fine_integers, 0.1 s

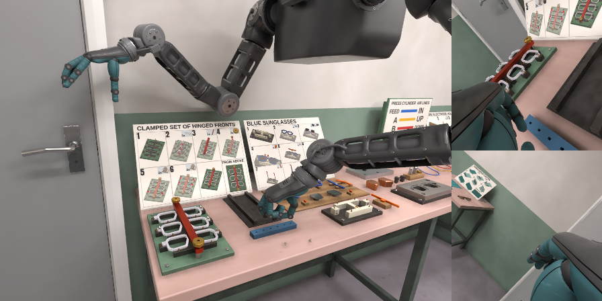R 603 -163 389, 34 2 -94, 91 25 33, 96, tips 15 -12 123, 21 106 124, 4 106 125, -13 107 122. L 163 86 53, 0 -1 -100, -92 39 -1, 7, tips 18 -31 106, 18 -63 108, 7 -43 74, -10 -41 66. Base. Camera 537 586 422, -38 -88 -27, -92 39 3
60306,-16346,38923,17493,22704,3294,9600,1494,-1196,12309,2112,10564,12424,395,10618,12530,-1255,10668,12163,16347,8566,5335,17282,-26224,138,717,1756,-3116,10621,1794,-6334,10789,657,-4332,7414,-1001,-4069,6585,0,0,0

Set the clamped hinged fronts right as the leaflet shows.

60315,-16356,38921,17488,22688,3278,9600,1493,-1193,12310,2113,10562,12425,393,10616,12531,-1256,10666,12164,12064,11816,4235,20796,-23600,-46,730,1755,-3138,10610,1778,-6371,10789,656,-4338,7430,-1000,-4069,6594,-10,0,0
